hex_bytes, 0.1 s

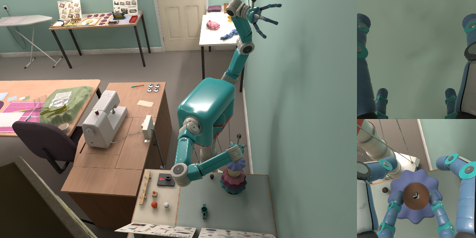R 224 1158 878, 23 73 64, 49 49 -72, 55, tips 0 -39 123, 40 0 123, 0 30 127, -30 0 127. L 392 527 1149, 73 13 -67, -56 -46 -69, 126, tips 0 73 123, 73 0 123, 0 -73 123, -73 0 123. Base. Camera 2326, -8 70 71, 99 11 0

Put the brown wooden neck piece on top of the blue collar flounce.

7E5807819800800800AD7800800800800800800800800800800800800800800800800800800000800800800800800800800800800800800800800800800
